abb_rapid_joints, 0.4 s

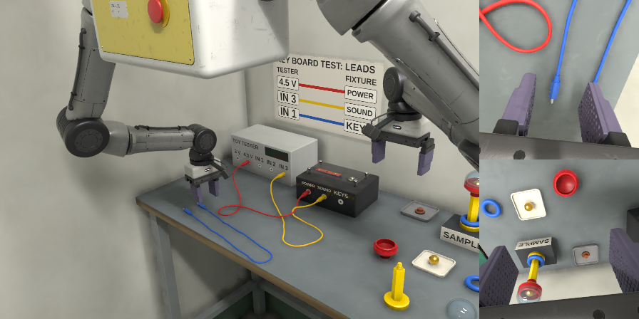R joints 26 37 -53 112 43 -97 55, 399 -185 250, 0 0 -100, 0 100 0, 94. L joints -21 21 -5 99 18 -76 91, 252 333 60, 0 0 -100, -99 13 0, 46. Torso joints 601. Camera -450 -607 655, 62 68 -39, 72 -69 -7
T_ROB_R: MoveAbsJ [26.5,37.3,-53.0,112.3,43.4,-96.8,55.5], vmax, fine, tool0;
T_ROB_R: g_MoveTo 94.0;
T_ROB_L: MoveAbsJ [-20.7,21.0,-4.9,99.0,18.1,-76.2,90.6], vmax, fine, tool0;
T_ROB_L: g_MoveTo 45.8;
Set_torso [601.2];

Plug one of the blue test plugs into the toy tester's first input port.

T_ROB_R: MoveAbsJ [26.5,37.2,-53.0,112.3,43.4,-96.8,55.5], vmax, fine, tool0;
T_ROB_L: MoveAbsJ [-19.3,18.6,-7.2,93.8,8.0,-72.3,94.0], vmax, fine, tool0;
T_ROB_L: g_MoveTo 21.8;
